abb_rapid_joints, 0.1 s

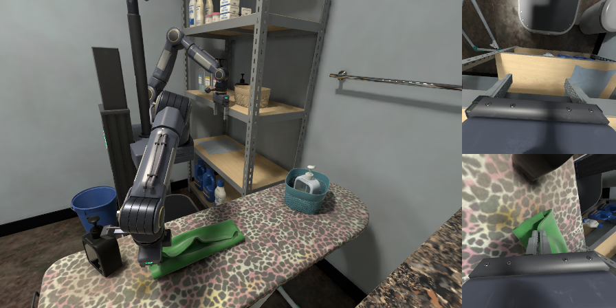R joints 112 58 -9 44 14 84 -100, -162 -659 696, 14 38 -91, 33 85 41, 4. L joints -44 37 -3 99 -16 58 51, 374 -48 892, 0 0 -100, 0 100 0, 110. Torso joints 428. Camera -237 -1126 1197, 50 77 -41, 85 -53 4
T_ROB_R: MoveAbsJ [112.1,58.3,-9.4,44.2,14.3,84.1,-100.0], vmax, fine, tool0;
T_ROB_R: g_MoveTo 3.6;
T_ROB_L: MoveAbsJ [-43.6,37.3,-2.6,99.1,-15.7,58.2,51.3], vmax, fine, tool0;
T_ROB_L: g_MoveTo 110.0;
Set_torso [428.2];

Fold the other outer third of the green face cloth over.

T_ROB_R: MoveAbsJ [112.4,61.7,-9.2,38.7,15.0,87.1,-97.5], vmax, fine, tool0;
T_ROB_R: g_MoveTo 0.0;
